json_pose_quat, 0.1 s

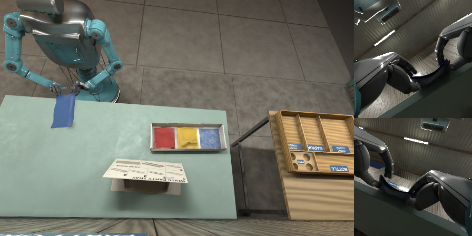R 416 -40 806, 85 51 10, -12 0 99, 14, tips 16 36 121, 20 61 123, 4 68 124. L 395 53 808, 97 -19 16, 16 0 -99, 28, tips 15 -27 124, 21 -68 125, 4 -71 125. Base. Camera 1133 638 2076, -42 11 -90, 0 99 13
{"right": {"position": [0.416, -0.040, 0.806], "rotation": [0.386, 0.310, 0.594, 0.634], "gripper": 0.014, "thumb": [0.016, 0.036, 0.121], "index": [0.020, 0.061, 0.123], "middle": [0.004, 0.068, 0.124]}, "left": {"position": [0.395, 0.053, 0.808], "rotation": [0.491, -0.404, 0.508, -0.582], "gripper": 0.028, "thumb": [0.015, -0.027, 0.124], "index": [0.021, -0.068, 0.125], "middle": [0.004, -0.071, 0.125]}, "base": [0.000, 0.000, 0.000]}

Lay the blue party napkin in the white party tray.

{"right": {"position": [0.416, -0.040, 0.807], "gripper": 0.034, "thumb": [0.015, 0.022, 0.125], "index": [0.021, 0.071, 0.126], "middle": [0.004, 0.072, 0.126]}, "left": {"position": [0.394, 0.054, 0.809], "gripper": 0.033, "thumb": [0.015, -0.023, 0.124], "index": [0.021, -0.071, 0.125]}}
